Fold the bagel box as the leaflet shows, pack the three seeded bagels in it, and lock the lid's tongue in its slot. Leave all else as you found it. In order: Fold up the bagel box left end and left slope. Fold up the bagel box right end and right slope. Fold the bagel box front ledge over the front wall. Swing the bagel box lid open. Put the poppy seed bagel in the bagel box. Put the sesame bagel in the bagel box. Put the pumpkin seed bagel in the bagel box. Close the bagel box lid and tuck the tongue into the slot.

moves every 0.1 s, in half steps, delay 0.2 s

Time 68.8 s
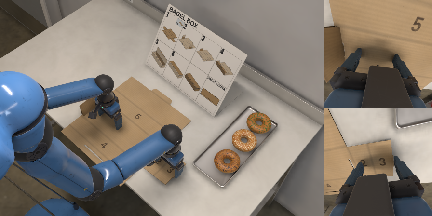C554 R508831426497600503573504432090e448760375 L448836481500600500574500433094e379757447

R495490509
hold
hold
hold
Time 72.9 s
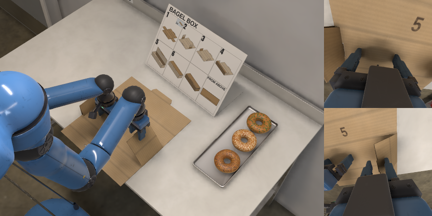C554 R478817453500600500573500432038e442760382 L448836481500600500574500433094e379757447

R488530514
R491526513
R493522510
R495514504
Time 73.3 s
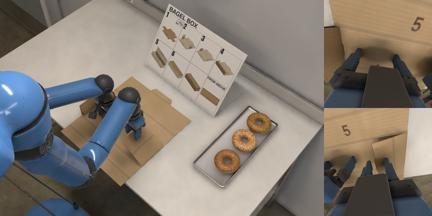C554 R474824457501600500573499432038e441759384 L448836481500600500574500433094e379757447

R499506502
hold
hold
hold
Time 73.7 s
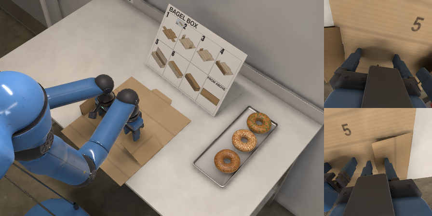C554 R473827458501600500574500432038e441759385 L448836481500600500574500433094e379757447

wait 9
R506484497503500504506
R514464491505500507508
R520456483510500512500
R525454479515500515522
R528456472517500518500
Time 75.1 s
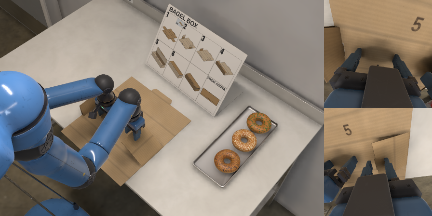C554 R474823456498600502573503432038e441759383 L448836481500600500574500433094e379757447

R534460470520500522517
R536470471521500525500
R535482476519500524517
R532494478520500522500
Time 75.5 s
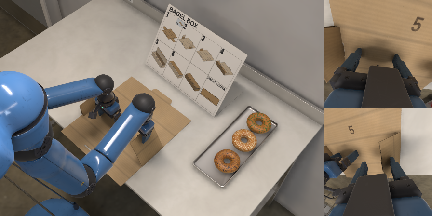C554 R480812450484597516572522434074e443761377 L448836481500600500574500433094e379757447

R529504479522500523504
R525514482521500525500
R521518486520500522500
R513520493520500522500
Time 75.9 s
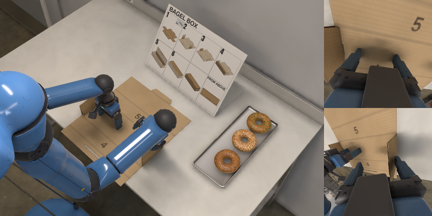C554 R487810445467589531565546440094e446760374 L448836481500600500574500433094e379757447

R506518497518500521500
R504510500511500513500
hold
hold
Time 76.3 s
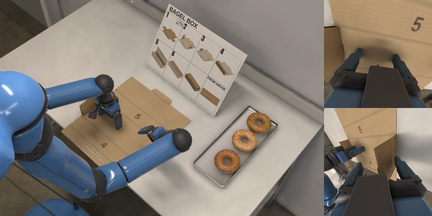C554 R490814442452576544556565449094e451760374 L448836481500600500574500433094e379757447

hold
hold
hold
R499502502
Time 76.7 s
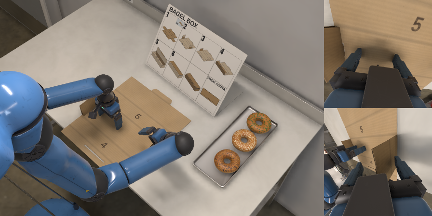C554 R490814442451574546555567450094e452759374 L448836481500600500574500433094e379757447

hold
R501502503
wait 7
R495506509505500507500
R488510514510500512500
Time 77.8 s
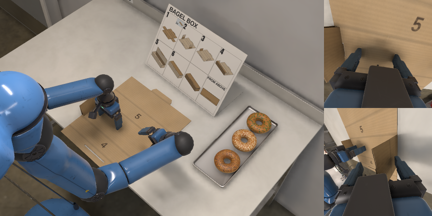C554 R490815442451575545555567450094e451759374 L448836481500600500574500433094e379757447

R489510512511500513500
R490508510513500514500
R492508511511500513500
R493508510509500509500
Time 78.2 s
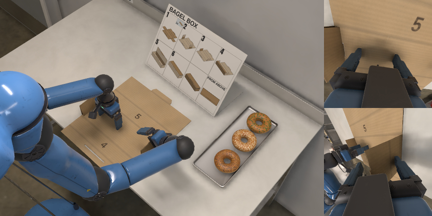C554 R487816444445567551549575455094e453759375 L448836481500600500574500433094e379757447

R494510508507502508500
R495510504505500507500
R498506504504500505500
hold
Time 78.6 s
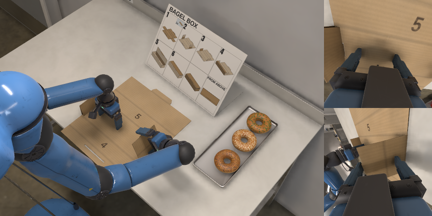C554 R486818446441559555543581460094e455758375 L448836481500600500574500433094e379757447

hold
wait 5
R502500501
R503500499
R503504499
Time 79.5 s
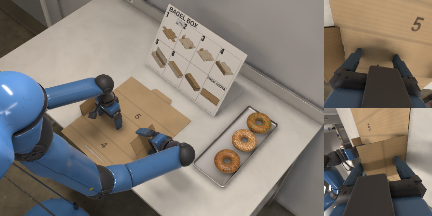C554 R485818446440557556542582461094e456758376 L448836481500600500574500433094e379757447

R504506500
R504506500496500495500
R504504502493500492500
R501504503491500491500
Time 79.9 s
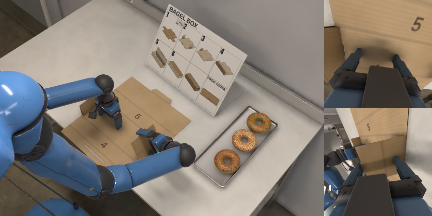C554 R486819445440557556542582461094e456758376 L448836481500600500574500433094e379757447

R501504503490500490500
R502506501491500491500
R502506501492500494500
R501508503492500494500
